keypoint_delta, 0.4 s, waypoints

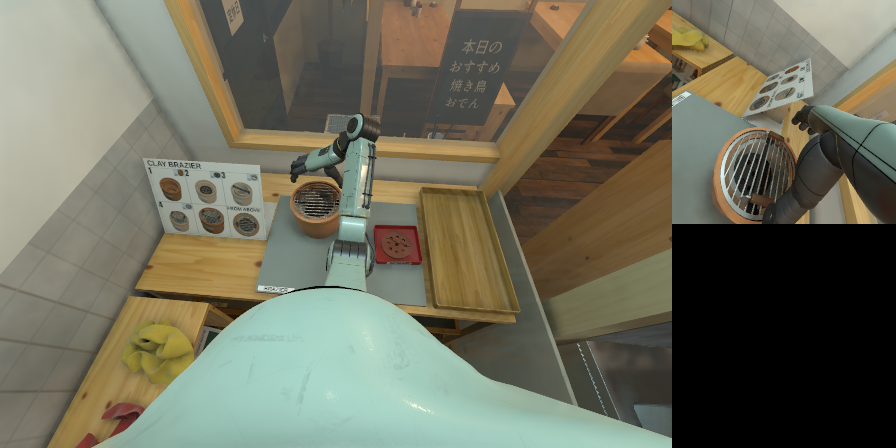R -51 642 576, 0 100 1, -97 0 25, 115, tips 19 -38 130, 28 150 131, 6 150 132, -16 151 128. Camera 876, 0 84 55, 100 0 0

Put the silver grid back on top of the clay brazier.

R538469498488501468513500532t500500499i500500500m500500500r500500500
